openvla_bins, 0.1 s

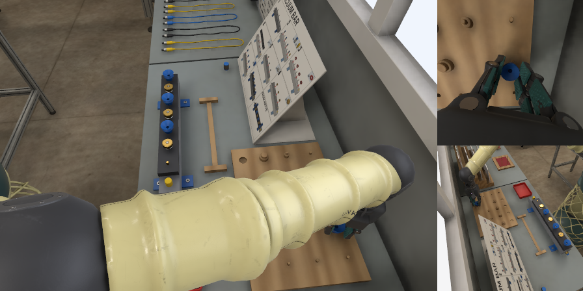R 277 180 649, 3 60 80, 97 18 -17, 30. Camera 668, -3 -60 -80

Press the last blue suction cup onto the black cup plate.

126 123 122 128 128 128 0
